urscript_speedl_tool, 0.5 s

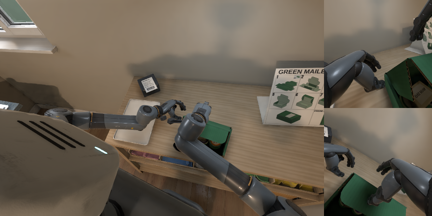R 71 670 390, 8 98 16, 44 -18 88, 83, tips 17 -3 123, 28 96 125, 6 97 124, -13 40 66. L -12 764 484, 58 81 -7, -39 19 -90, 36, tips 16 -20 123, 26 -73 125, 6 -73 124, -13 -40 67. Base. Camera 1649, -12 82 56, 99 15 0

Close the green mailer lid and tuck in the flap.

speedl(in_tool([0.000, 0.000, 0.000, 0.00, 0.00, 0.00]), a=5) # right
rq_move(33) # right
set_thumb([0.000, 0.000, 0.000]) # right
set_index([0.000, 0.000, 0.000]) # right
set_middle([0.000, 0.000, 0.000]) # right
set_ring([0.000, 0.000, 0.000]) # right
speedl(in_tool([-0.011, -0.039, 0.053, -0.43, -0.11, 0.52]), a=5) # left
rq_move(159) # left
set_thumb([0.000, 0.000, 0.000]) # left
set_index([0.000, 0.000, 0.000]) # left
set_middle([0.000, 0.000, 0.000]) # left
set_ring([0.000, 0.000, 0.000]) # left
set_base([0.000, 0.000, 0.000])
